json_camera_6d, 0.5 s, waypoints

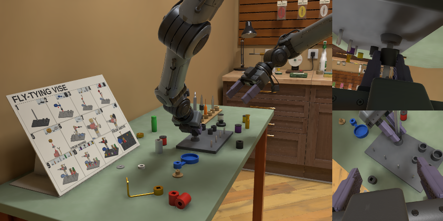R 265 -51 1210, -70 70 -10, -35 -22 91, 94. L 109 71 1222, 36 43 83, -90 -8 43, 24. Base. Camera 424, -3 -97 -24
{"right": {"position": [0.265, -0.051, 1.210], "rotation": [-0.621, -0.676, -0.396, -0.345, -0.218, 0.913], "gripper": 0.094}, "left": {"position": [0.109, 0.071, 1.222], "rotation": [-0.256, 0.897, -0.360, -0.898, -0.082, 0.433], "gripper": 0.024}, "base": [0.000, 0.000, 0.000]}

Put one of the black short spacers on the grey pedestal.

{"right": {"position": [0.266, -0.052, 1.211], "rotation": [-0.622, -0.675, -0.396, -0.343, -0.219, 0.913], "gripper": 0.094}, "left": {"position": [0.110, 0.082, 1.225], "rotation": [-0.257, 0.892, -0.372, -0.902, -0.084, 0.423], "gripper": 0.001}, "base": [0.000, 0.000, 0.001]}
